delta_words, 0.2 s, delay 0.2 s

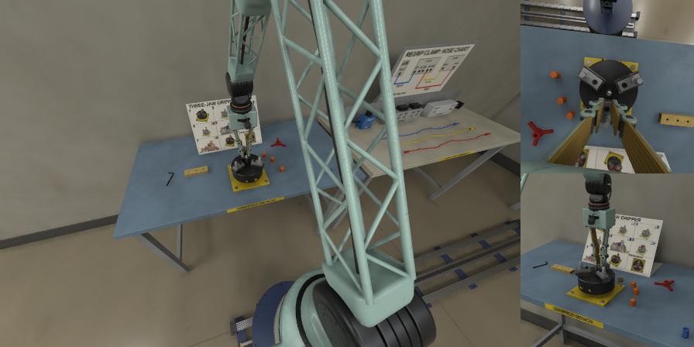R -79 596 688, 0 100 0, -97 0 -24, 19. Camera 745, 0 74 67, 100 0 0

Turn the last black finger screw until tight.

R right 5 away 3 ccw 37
